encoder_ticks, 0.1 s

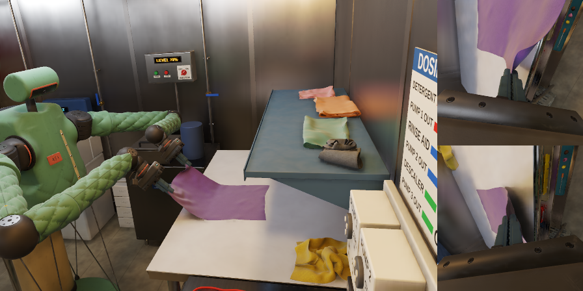R joints 83 44 -85 131 -139 83 -12, 703 -72 1009, 71 12 -69, -68 -12 -72, 2. L joints 73 55 -73 136 40 -88 -14, 683 185 1011, 72 -1 -69, -69 0 -72, 2. Torso joints 627. Base. Camera 1286 -1214 1646, -29 89 -34, 96 28 -8
2994,2551,1082,3543,467,2993,1915,2,2876,2674,1217,3599,2500,1047,1892,2,627,0,0,2048

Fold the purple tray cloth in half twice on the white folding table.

3022,2546,1108,3534,541,3012,1896,0,2906,2665,1241,3590,2569,1017,1877,3,627,0,0,2048
